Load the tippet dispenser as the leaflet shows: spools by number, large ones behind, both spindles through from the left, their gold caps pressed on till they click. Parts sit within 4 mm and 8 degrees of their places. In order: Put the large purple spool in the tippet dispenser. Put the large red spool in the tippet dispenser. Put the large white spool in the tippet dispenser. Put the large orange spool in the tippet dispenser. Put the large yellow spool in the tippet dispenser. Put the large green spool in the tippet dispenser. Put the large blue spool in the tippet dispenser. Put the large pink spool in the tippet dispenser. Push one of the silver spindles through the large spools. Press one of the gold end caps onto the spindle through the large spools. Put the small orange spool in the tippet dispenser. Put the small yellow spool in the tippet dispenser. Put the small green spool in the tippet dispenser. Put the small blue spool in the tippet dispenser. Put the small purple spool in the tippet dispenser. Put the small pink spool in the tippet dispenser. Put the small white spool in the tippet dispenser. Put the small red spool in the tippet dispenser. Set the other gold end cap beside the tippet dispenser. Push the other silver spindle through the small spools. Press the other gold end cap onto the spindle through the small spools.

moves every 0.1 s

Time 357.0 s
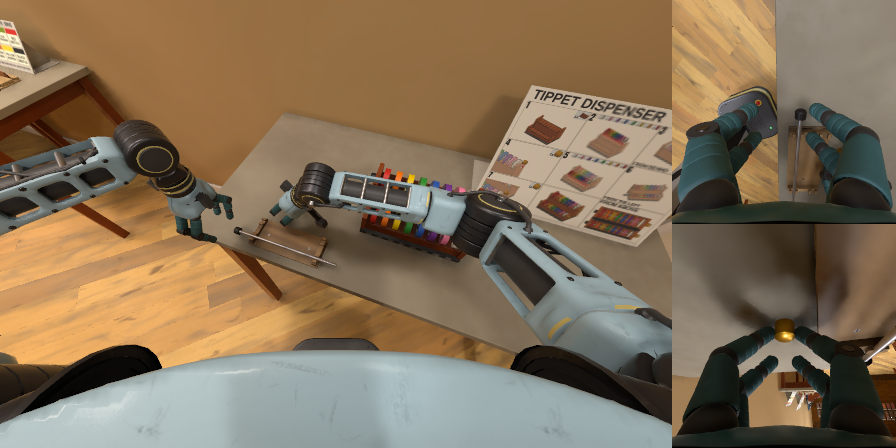C559 R465629340454582533442500419019t519483632i519519632m481516631r481486631e563580296 L427614318501600500534499594052t519534631i519466631m481466631r481534631e377551261 E500558

Ri500500499m500496500r500505500
Rm500496500r500505500
Rt500499500m500496500r500505500
Rm500496500r500505500
Rm500496500r500504500
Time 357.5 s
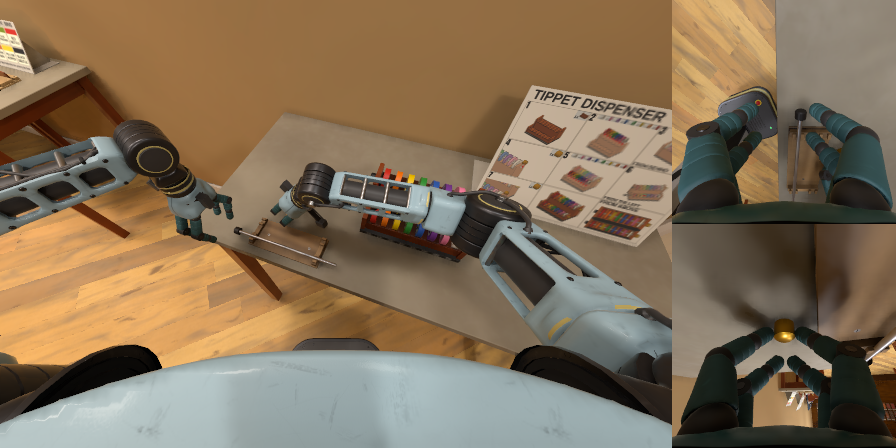C559 R465629340454582533442500419021t519482631i519519631m481511631r481493631e563580296 L427614318501600500534499594052t519534631i519466631m481466631r481534631e377551260 E500558

Rt500504499i500493498m500494498r500507497
Rt500516494i500476490m500479488r500522487
Rt500525488i500463479m500467476r500533474
R501496499t500527485i500461474m500464472r500535470
R500491498t500526486e500493503
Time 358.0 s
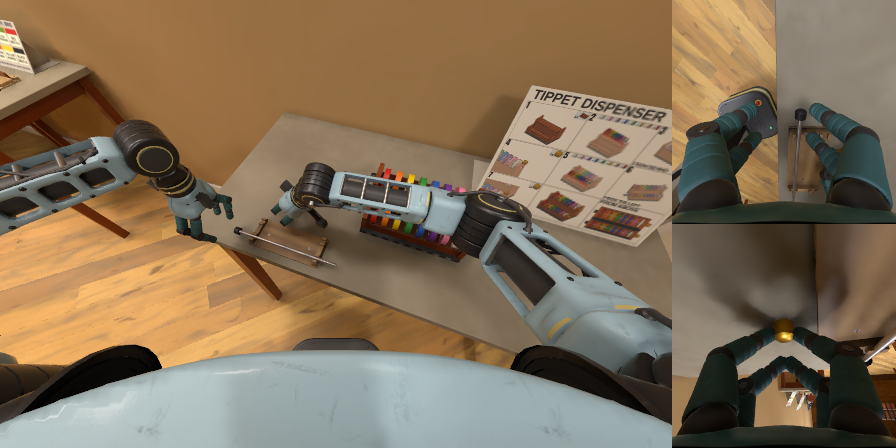C559 R465629340454582533442500419014t519485629i519516630m481507629r481497630e563580296 L427614318501600500534499594052t519534631i519466631m481466631r481534631e377551260 E500558

R500481498
R501472498499501501500
R510464499498504504500
R526463497495508509500
R541466494493512513500
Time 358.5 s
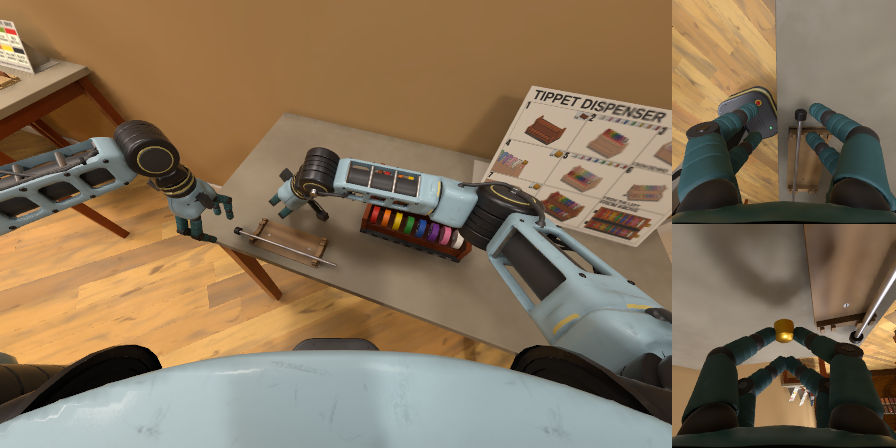C559 R467618339452581533439496421014t519485629i519516630m481507629r481497629e567576297 L427614318501600500534499594052t519534631i519466631m481466631r481534631e377551260 E500558

R549472490491513516500
R551478488489514517500
R549482488489514518500
R546485488488514517500e552503472
R544486488488513517500
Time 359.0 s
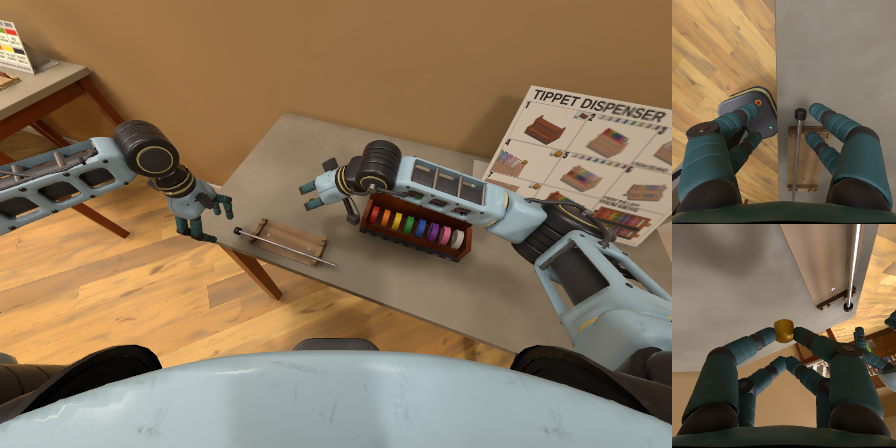C559 R487608335440573534429470437014t519486629i519516630m481507629r481497629e590579288 L427614318501600500534499594052t519534631i519466631m481466631r481534631e377551260 E500558

R542487488487513517500
R541487488486513517500
R539488488485512516500
R538489488485512515500
R536490488485512515500
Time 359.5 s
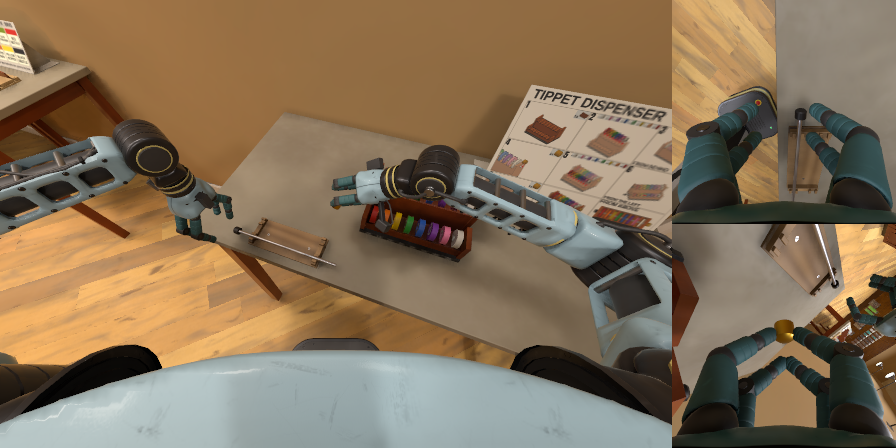C559 R503602330430564532429443459014t519486629i519516630m481507629r481497629e607577275 L427614318501600500534499594052t519534631i519466631m481466631r481534631e377551260 E500558

R536491488484513515500
R536491487483513514500
R537492487483512513500
R537492487482512512500t500523488i500461474
R537493488482513511500
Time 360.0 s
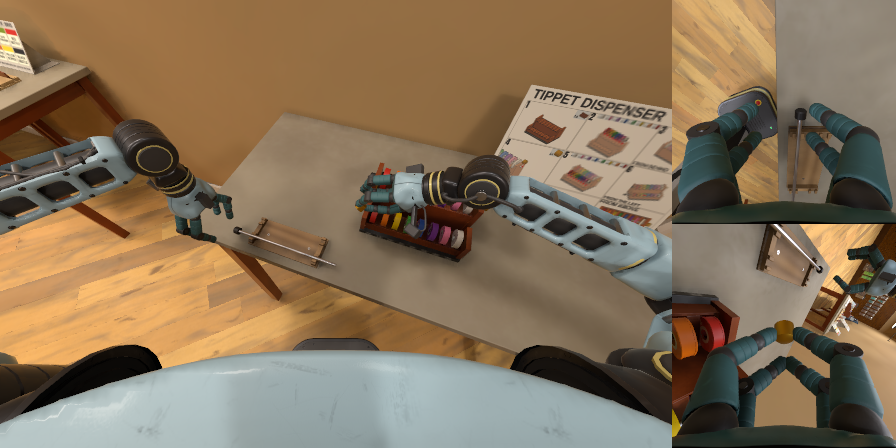C559 R518598325424557531437423487013t519486629i519515630m481507629r481497629e619570260 L427614318501600500534499594052t519534631i519466631m481466631r481534631e377551261 E500558

R536493488481514509500
R536494488481514508500
R536494488481514508500
R536495487481513508500
R537495487481513508500
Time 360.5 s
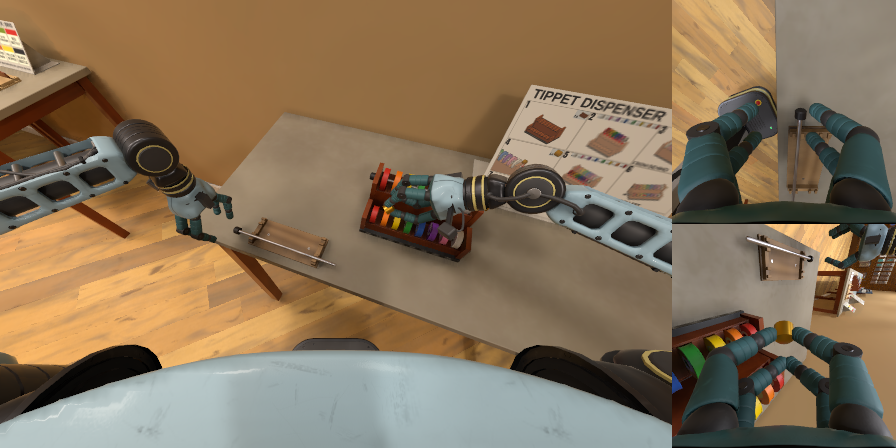C559 R532596320423556531448417520013t519486629i519515630m481507629r481497629e626557247 L427614318501600500534499594052t519534631i519466631m481466631r481534631e377551261 E500558

R537496487481513508500
R537496488481514508500
R536497489481514508500
R536497489481514508500
R537498489481514508500
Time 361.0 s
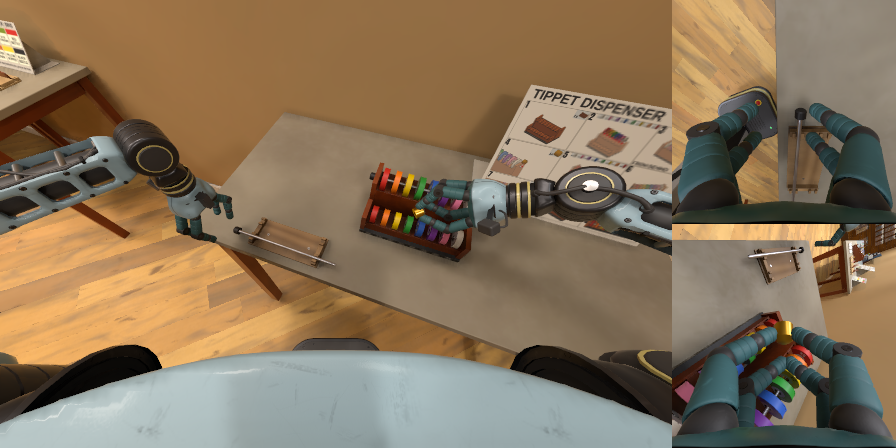C559 R547594316423556531464422552012t519486629i519514630m481507629r481497629e627542235 L427614319501600500534499594052t519534631i519466631m481466631r481534631e377551261 E500558

R537499488481514508500e496480478
R537500487481514508500
R536502486481513508500
R537504485481513507500
R538506486481513507500
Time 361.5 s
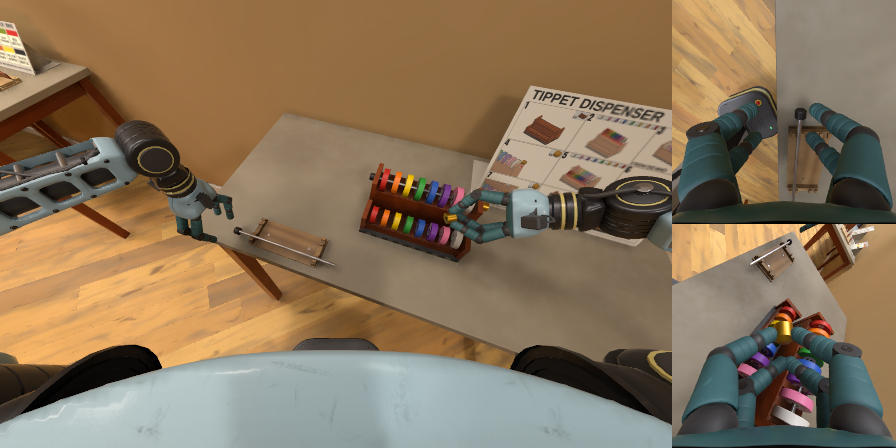C559 R563595311423555532486437576012t519486629i519514630m481507629r481497629e625534226 L427614319501600500534499594052t519534631i519466631m481466631r481534631e377551261 E500558

R539508488480513507500
R540511488480513508500
R541515488481513508500
R542519488481514507500
R542523489481514507500
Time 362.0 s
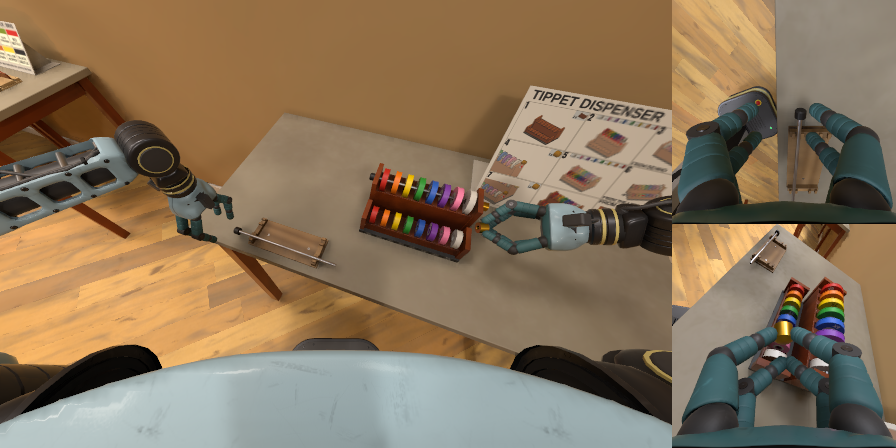C559 R580600306423555531508460591011t519486629i519514630m481507629r481497629e623530223 L427614319501600500534499594052t519534631i519466631m481466631r481534631e376551261 E500558

R541529490481514507500
R538535492481514507500t500517490i500475482m500464472r500536470
R532543495482513506500
R492492500504497498500t500495505i500506506m500499502r500498502
R481478502510493496500
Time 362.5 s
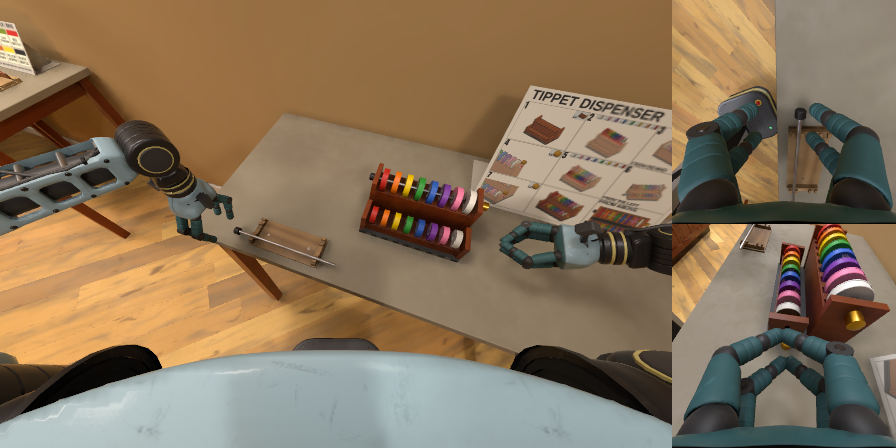C559 R593612304423555531526483595000t519493627i519504627m481507630r481497630e624534228 L427614319501600500534499594052t519534631i519466631m481466631r481534631e376551261 E500558

Rt500497504i500504504m500498501r500499501
Rt500502502i500499502m500496500
R498498499t500505500i500496500
Rt500506500
Rt500510495i500487493m500483492r500516492
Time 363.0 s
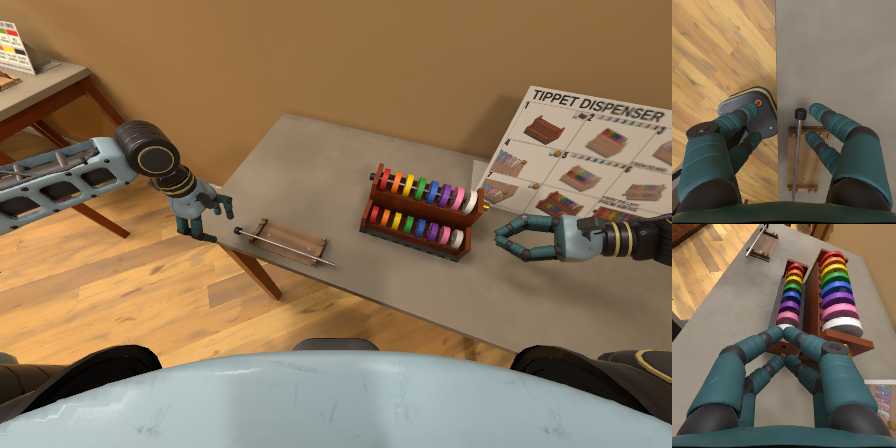C559 R588605304423555531519473594000t519493632i519506631m481507632r481493632e623530225 L427614319501600500534499594052t519534631i519466631m481466631r481534631e376551261 E500558

Rt500519489i500472482m500469480r500530481
Rt500527481i500461468m500460466r500540466
hold
Rr500539467
Rt499525483
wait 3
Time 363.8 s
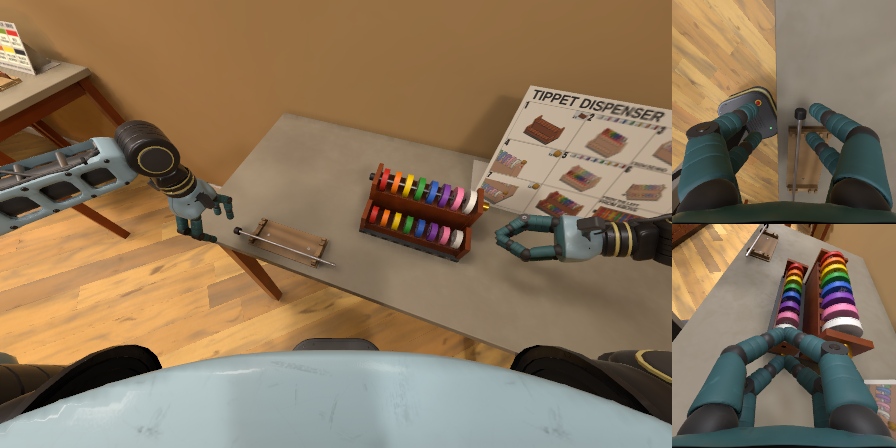C559 R588605304423555531519473594000t518496630i519505631m481505631r481495631e623530225 L427614319501600500534499594052t519534631i519466631m481466631r481534631e376551261 E500558

R502500500499504501500
R505501500499509501500
R509502500498514502500
R511502500497518503500
R511502500497521504500
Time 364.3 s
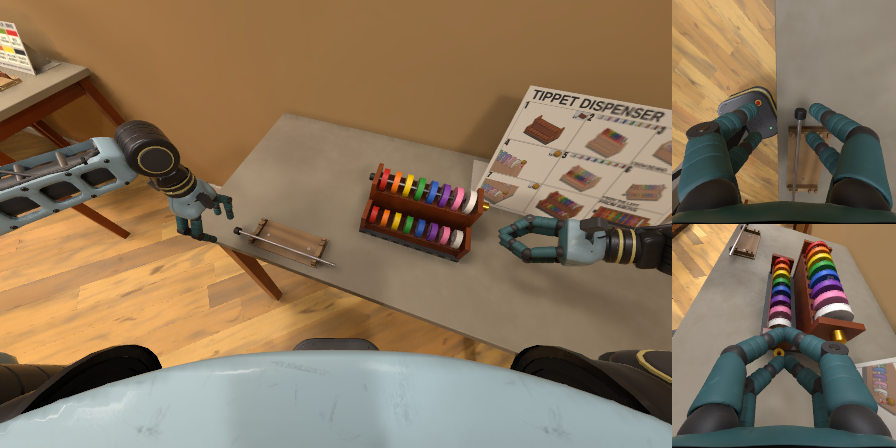C559 R591606305427554542535477591000t518496630i519505631m481505631r481495631e623529223 L427614319501600500534499594052t519534631i519466631m481466631r481534631e376551261 E500558

R511503501496523504500t500524484i500463470m500462468r500538468e495495485
R511503501496523504500t500518489i500470479m500469478r500531478
R510503501496523504500t500505497i500489494m500489493r500511493
R509504501496524504500t500495501i500504500m500504499r500496499
R508504501496524504500t500493501i500507501m500507500r500493500
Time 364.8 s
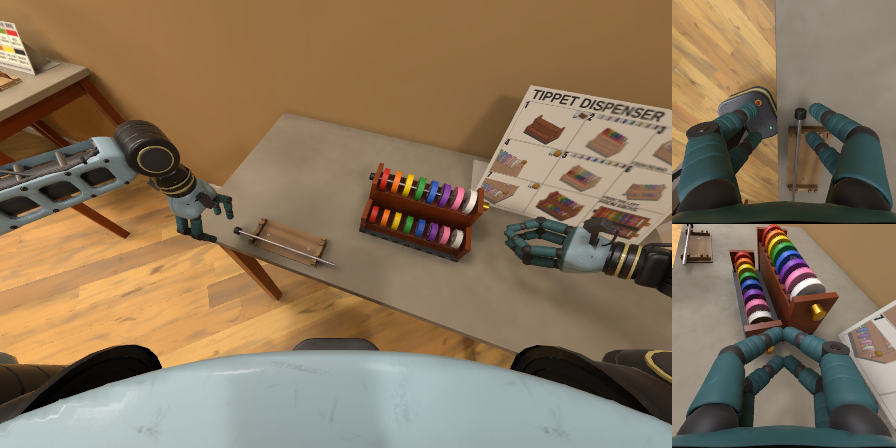C559 R596607306442553561564485575000t519492630i519507631m481507631r481493631e621526217 L427614319501600500534499594052t519534631i519466631m481466631r481534631e376551261 E500558

R507504500496524504500t500494501i500507501r500493500
R506503499497523503500t500495500i500506500m500506500r500494500
R505503499497523504500t500497500i500504500r500496500
R505502500496524504500t500497500i500504500m500504500r500496500
R503503500496524504500
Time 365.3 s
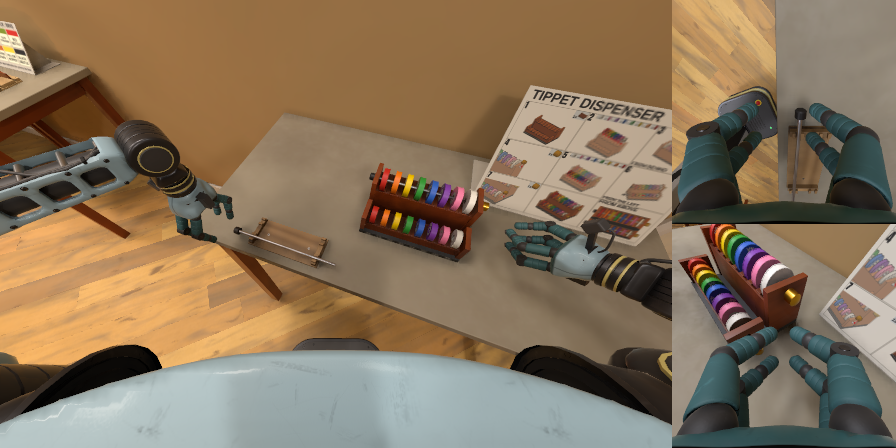C559 R599609307462554575587493549013t519485631i519514631m481514631r481485631e618527211 L427614319501600500534499594052t519534631i519466631m481466631r481534631e377551261 E500558

R502503500496524504500t500497500i500503500m500503500r500497500
R501503499496523504500
R500502499496522503500t500497500i500503500m500503500r500497500
R501501499493514500500
R500501499490505497500t500497500i500503500m500503500r500497500
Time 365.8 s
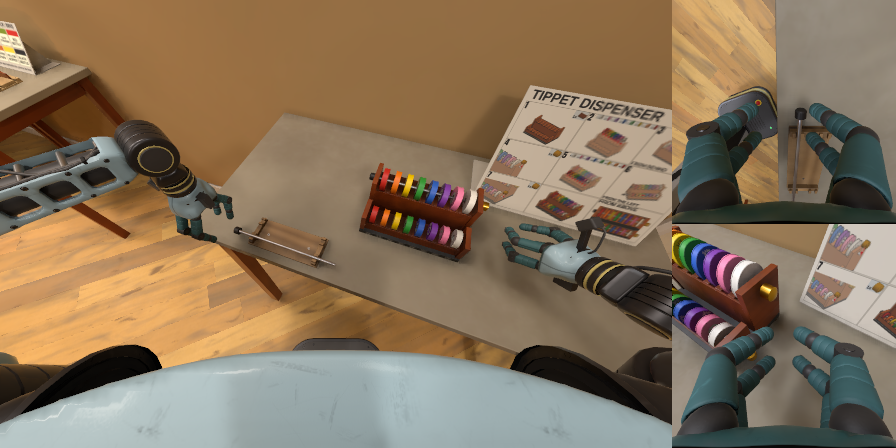C559 R600610308483559579597498522020t519482631i519518631m481518631r481482631e616533202 L427614319501600500534499594052t519534631i519466631m481466631r481534631e377551262 E500558

R500502499486495495500
R499502501484490493500t500497500i500503500m500503500r500497500
R498502502483486493500m500503500
R496501502483485492500t500497500i500503500m500504500r500497500
R495501501483484493500
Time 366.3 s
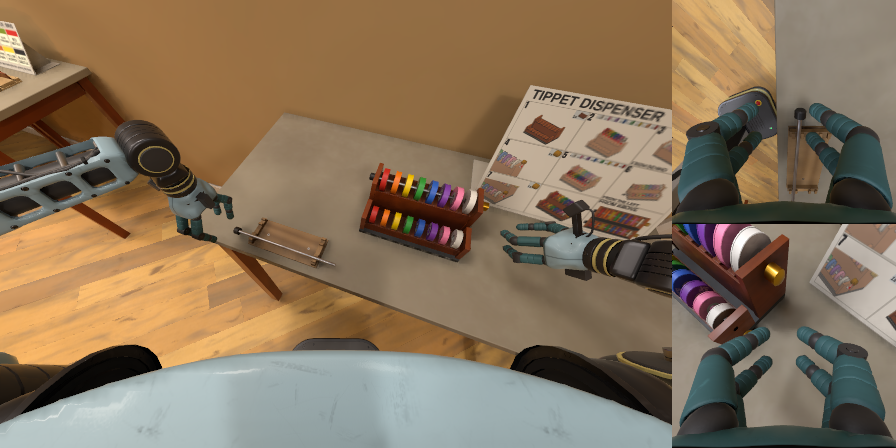C559 R600611308479577560593495538028t519478631i519522631m481522631r481478631e614511224 L427614319501600500534499594052t519534631i519466631m481466631r481534631e377551261 E500558

R494501501483484492500t500497500i500503500m500503500r500497500e469458568
R494502501483484493500i500503500
R493502501483484493500r500498500e466476557
R495504500483484493500m500501500e474486544
R496504499487488494500
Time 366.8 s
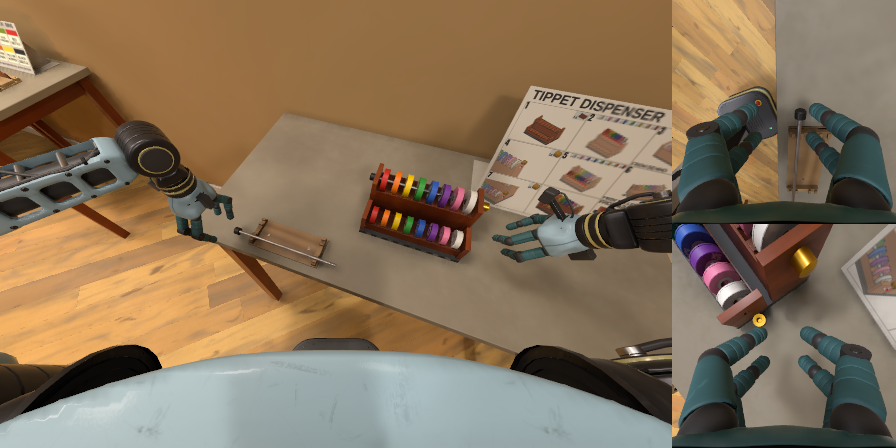C559 R598613308477591534581498559033t519475631i519525631m481525631r481475631e601497249 L427614319501600500534499594052t519534631i519466631m481466631r481534631e377551261 E500558

hold
hold
R501500499500499500500
hold
hold
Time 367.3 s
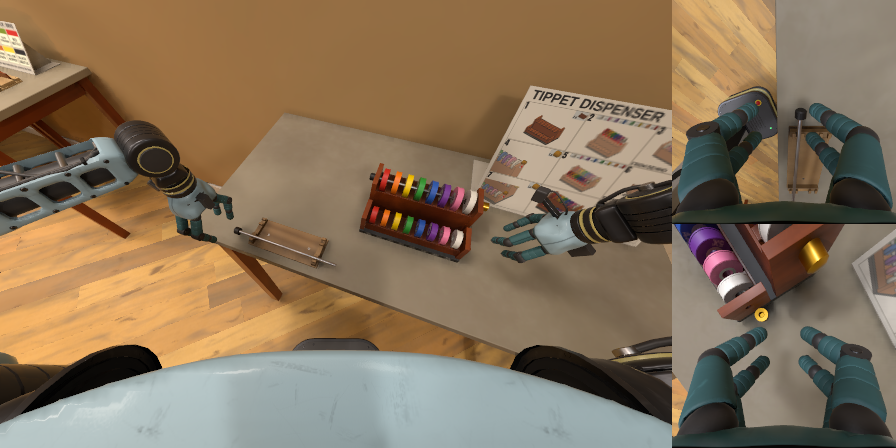C559 R598614308478593530578499562034t519475631i519525631m481525631r481475631e599497253 L427614319501600500534499594052t519534631i519466631m481466631r481534631e377551261 E500558

hold
R500499499
hold
R499499498
hold
hold
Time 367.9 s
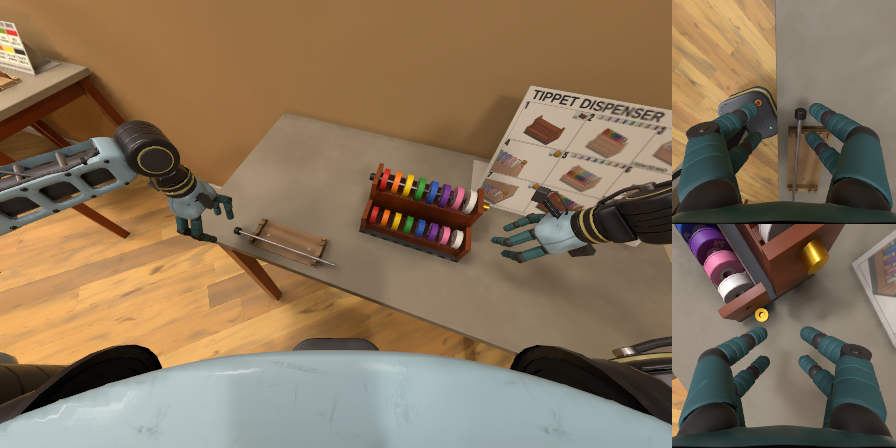C559 R598614307478593530578499562034t519475631i519525631m481525631r481475631e599497253 L427614319501600500534499594052t519534631i519466631m481466631r481534631e377551261 E500558

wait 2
R500500500501499500500
R502500503504498498500
R504500508509495496500
R507500512514493493500
R509500515517490490500e521514482
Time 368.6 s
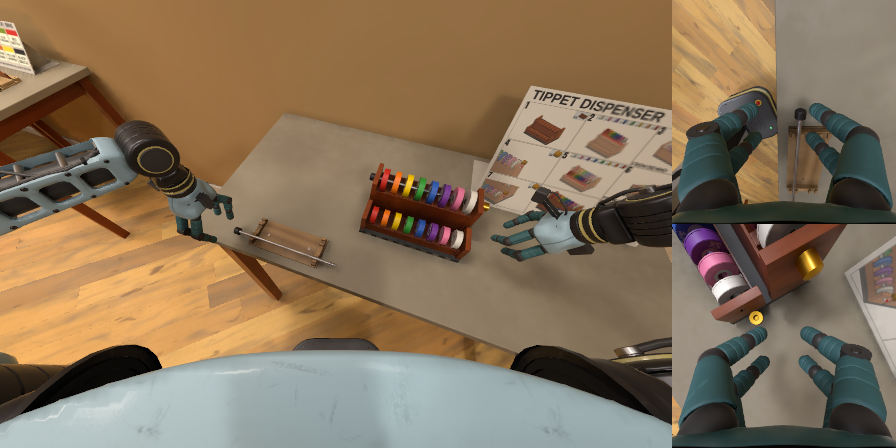C559 R599614310480591536575491565034t519475631i519525631m481525631r481475631e603499249 L427614318501600500534499594052t519534631i519466631m481466631r481534631e377551261 E500558

R512501517519488486500
R513503517519487482500
R513506515518485478500e530531476
R510510512515484475500e531537476
R507514506509483472500e531543477
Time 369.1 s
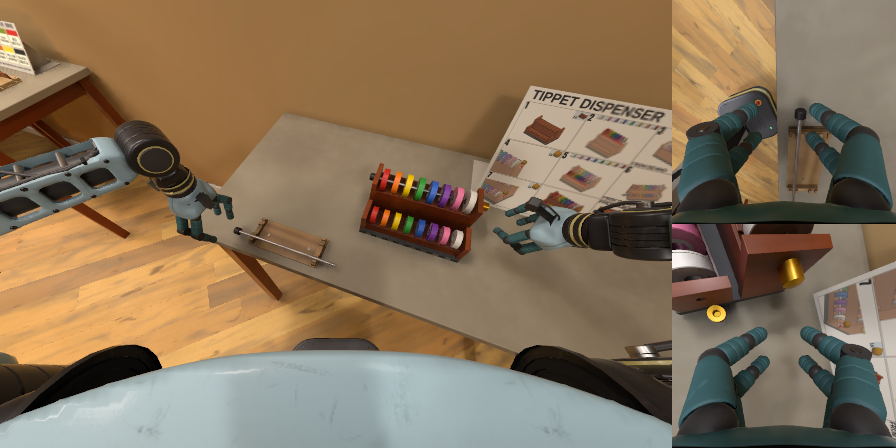C559 R604615318492582556555456571034t519475631i519525631m481525631r481475631e613509240 L427614319501600500534499594052t519534631i519466631m481466631r481534631e377551261 E500558

R503516503502484472500e530548479
R503515500494489474500e527554480
R503512495485498481500e523557484
R500508488476504490500e518554491
R492502482470507500500e513546499
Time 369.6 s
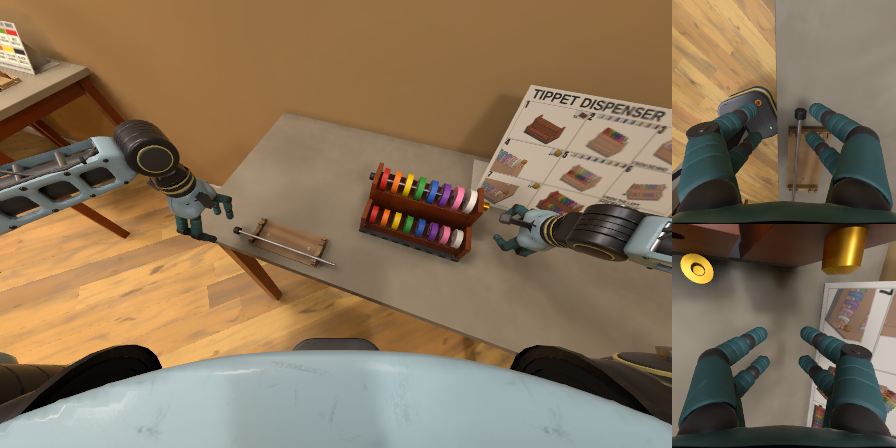C559 R607621317513587548530450581034t519475631i519525631m481525631r481475631e624529233 L427614319501600500534499594052t519534631i519466631m481466631r481534631e376551261 E500558

R483496478469506508500e509537505
R476491477471503513500
R472486478474499515500
R474486481479497514500e503519508
R479487486485496511500
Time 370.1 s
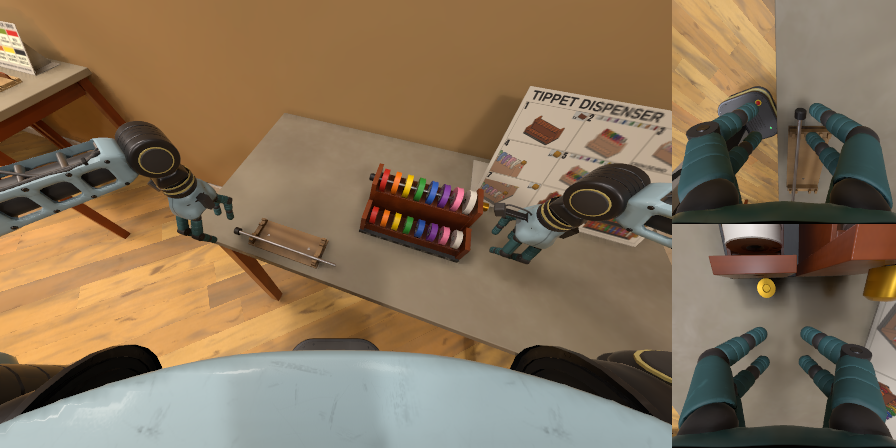C559 R598619308500599510536490593034t519475631i519525631m481525631r481475631e626541235 L427614319501600500534499594052t519534631i519466631m481466631r481534631e377551261 E500558

R487491491491498507500
R494495495
hold
R499499499
hold
hold
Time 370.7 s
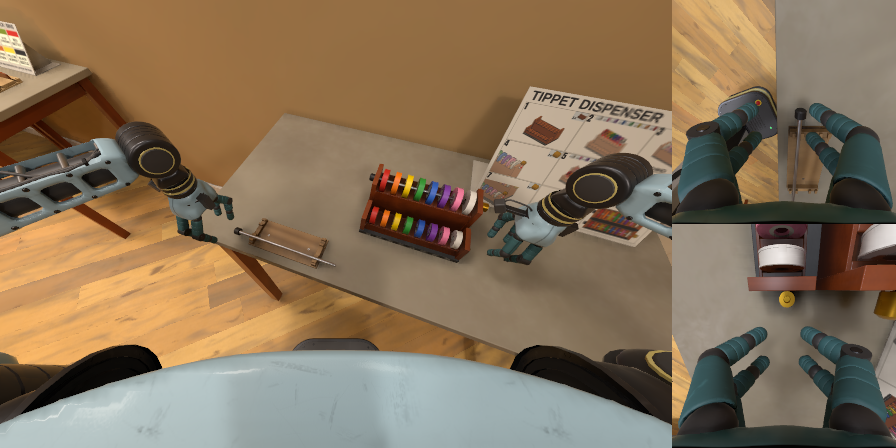C559 R594617306494600502535500594034t519475631i519525631m481525631r481475631e627543236 L427615319501600500534499594052t519534631i519466631m481466631r481534631e377551261 E500558

R498504501
R496509502
R494517504
R492522505
R490526506
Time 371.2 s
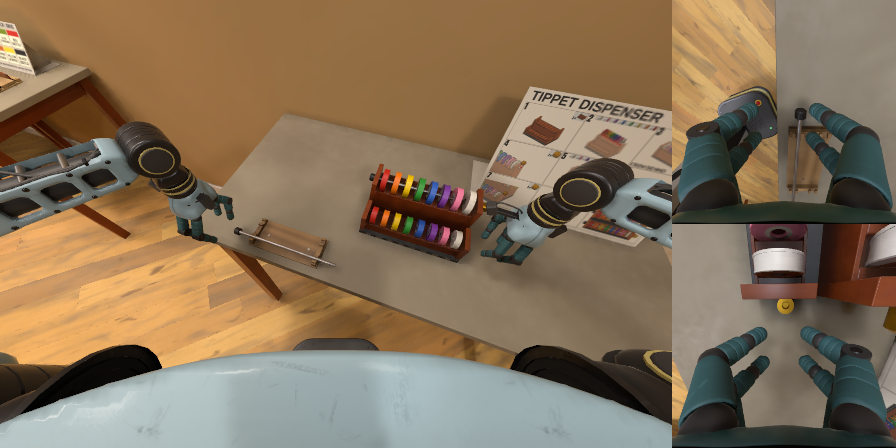C559 R593621307494600502535500594034t519475631i519525631m481525631r481475631e627547238 L427615319501600500534499594052t519534631i519466631m481466631r481534631e377551261 E500558

R489526505
R490522504
R492516503
hold
hold
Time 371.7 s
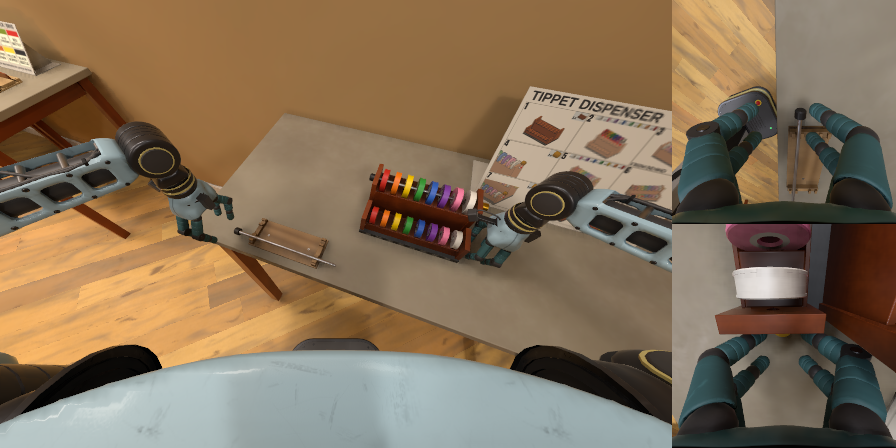C559 R589630309494600502535500594034t519475631i519525631m481525631r481475631e627553243 L427615319501600500534499594052t519534631i519466631m481466631r481534631e377551261 E500558

hold
hold
R499500499t500502499i500496499m500496499r500504499
R498502499501499501500t500506499i500490498m500490498r500509498
R497503498t500502500i500496499m500496499r500503499
R497504498t500505499i500492498m500492498r500508498
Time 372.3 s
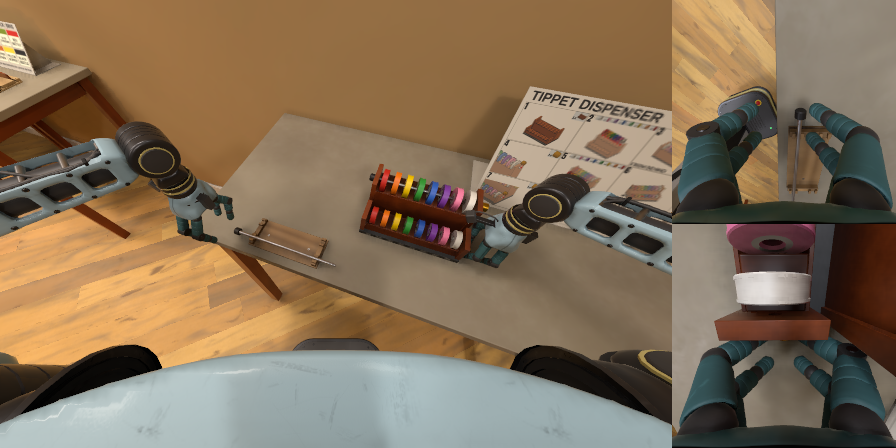C559 R588631309493600503534500594024t519479630i519519630m481519630r481480630e627553243 L427615319501600500534499594052t519534631i519466631m481466631r481534631e377551261 E500558

R498503499500500500500t500498501i500504501m500504501r500496501
R499502499
hold
hold
hold
Rt500505500i500495500m500495500r500504500
